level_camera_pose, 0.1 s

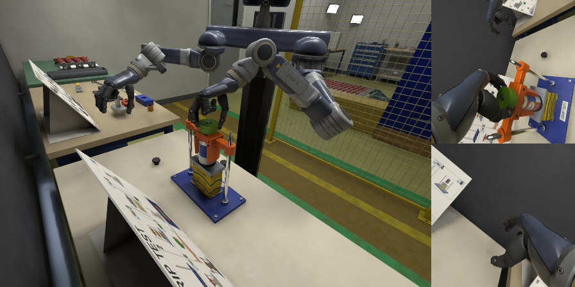R -325 266 642, -21 94 -26, -61 -33 -72, 72, tips 15 3 125, 24 90 125, 7 90 125, -10 41 66, -21 39 60. L -9 254 535, -8 95 -30, 100 9 1, 48, tips 15 -15 124, 24 -77 125, 7 -78 125, -10 -43 56, -22 -42 51. Base. Camera 517, 2 51 86, 100 -5 0
R419567411479594474439467428072t500500500i500500500m500500500r500500500l500500500 L498564384492595470600509501048t500500500i500500500m500500500r500500500l500500500 B500500500

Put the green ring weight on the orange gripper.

L498564384492595470600509501033t502468492i498516497m500516495
